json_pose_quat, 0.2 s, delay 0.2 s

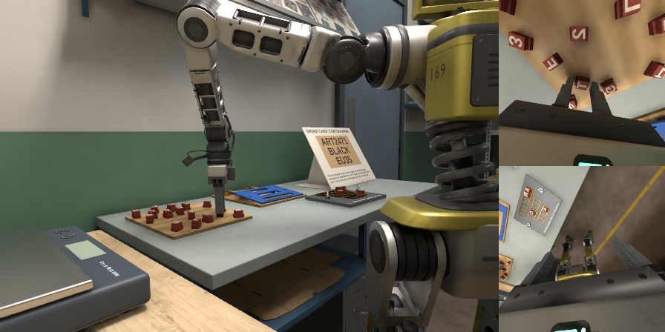R 382 -129 374, 0 0 -100, 0 -100 0, 110. L 220 506 34, 0 0 -100, 100 2 0, 32. Base. Camera -623 392 227, 99 4 -9, 4 -100 -2
{"right": {"position": [0.382, -0.129, 0.374], "rotation": [0.000, -1.000, 0.001, 0.000], "gripper": 0.110}, "left": {"position": [0.220, 0.506, 0.034], "rotation": [0.000, -0.698, -0.716, 0.003], "gripper": 0.032}, "base": [0.000, 0.000, 0.000]}

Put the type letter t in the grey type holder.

{"left": {"position": [0.220, 0.506, 0.031], "rotation": [0.003, -0.698, -0.716, 0.000], "gripper": 0.004}}
